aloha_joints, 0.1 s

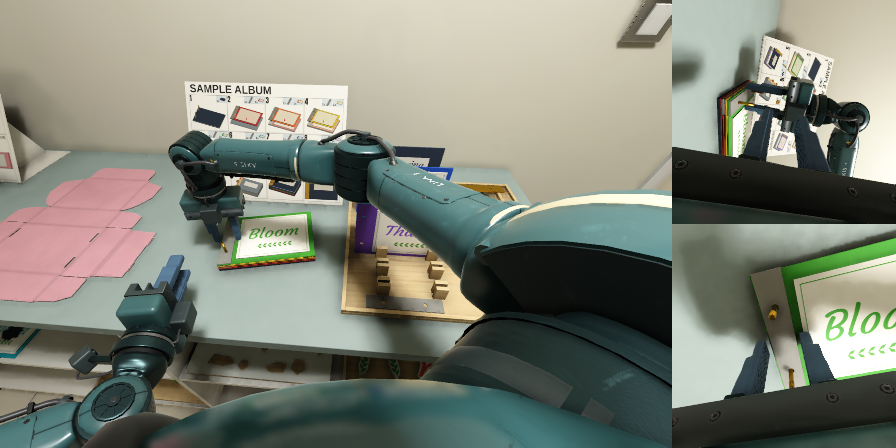R joints 78 14 -83 56 -103 86 -110, 588 -98 37, 1 0 -100, -47 -88 0, 36. L joints 72 33 -113 122 147 68 -166, 472 5 114, 88 -46 -9, 6 -10 99, 26. Torso joints 353. Base. Head -36 44. Camera 96 -48 485, 58 -42 -70, -59 -81 0
[1.253, 0.581, -1.965, 2.122, 2.569, 1.188, -2.902, 0.23, 1.357, 0.236, -1.445, 0.971, -1.791, 1.508, -1.922, 0.33, 0.353, 0.000, 0.000, 0.000, -0.627, 0.768]

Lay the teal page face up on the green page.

[1.253, 0.581, -1.965, 2.121, 2.569, 1.188, -2.901, 0.23, 1.359, 0.236, -1.445, 0.972, -1.790, 1.510, -1.921, 0.38, 0.353, 0.000, 0.000, 0.000, -0.626, 0.768]
